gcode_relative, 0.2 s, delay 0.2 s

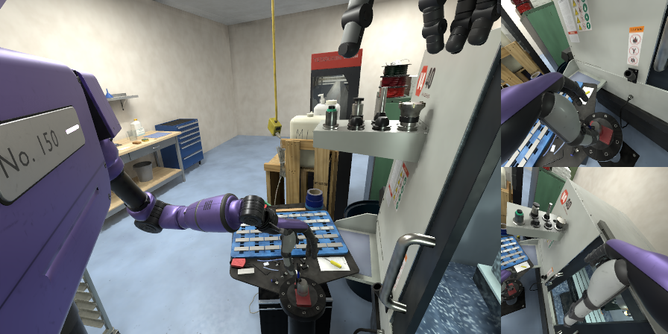R 658 -92 950, 0 0 -100, 100 0 0, 168, tips 26 -19 216, 37 182 218, 7 183 219, -22 184 213, -49 181 180. L 699 234 196, 12 -23 -96, -93 -37 -2, 100, tips 26 -19 218, 42 -145 219, 11 -145 219, -17 -70 115, -37 -68 104. Camera 289 -382 911, 31 88 -37, 93 -36 -7

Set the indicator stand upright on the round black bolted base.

T2 G91 G1 X-22.5 Y-8.7 Z23.6 A0.0 B0.0 C0.0 S99.9
